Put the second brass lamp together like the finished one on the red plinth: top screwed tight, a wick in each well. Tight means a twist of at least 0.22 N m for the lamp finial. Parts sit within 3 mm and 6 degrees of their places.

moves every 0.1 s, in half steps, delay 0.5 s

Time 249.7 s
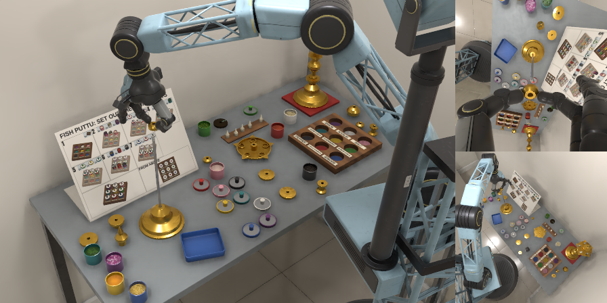C539 R448726557511599512423500564023t500475659i530595676m500521660r470595676e553640533

R498524500494500501500
R498530500
R498524502
R502518500
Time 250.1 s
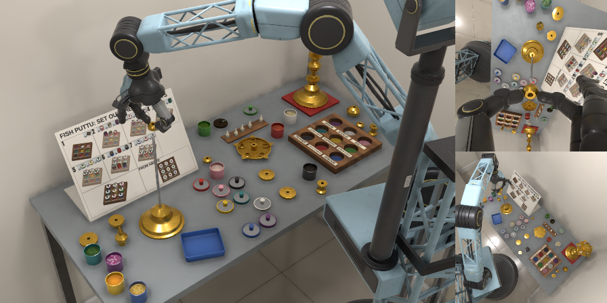C539 R448726557511599512423500564023t500475659i530595676m500521660r470595676e554640533

R502516500
R502526500
R500534500502500498500
R500538500511500491500
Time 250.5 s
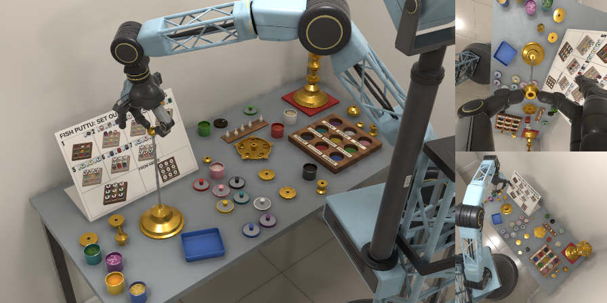C539 R447731557510599510423502564023t500475659i530594676m500522661r470595676e552641534

R500538500518500484500
R498538498523498481500
R500538500525498481500
R500538498525498481500
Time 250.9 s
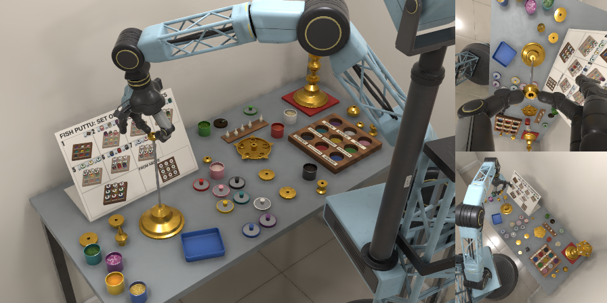C539 R447736557511599510423502564023t500475658i530594676m500522661r470595676e551642534

R500538498525500481500
R500542500525500479500
R500544498525498481500
R500564500516498486500
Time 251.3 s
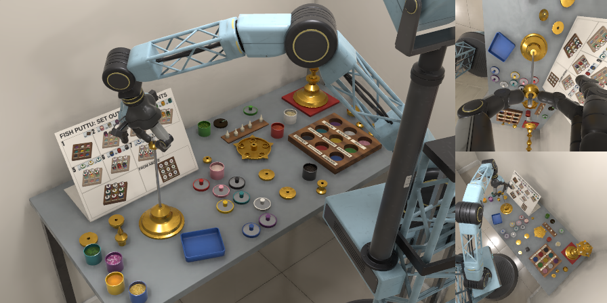C539 R447745557523594526423502564023t500475658i530594676m500522661r470595676e543649529

R502582500509500493500
R504594503
R502598500
R502596500
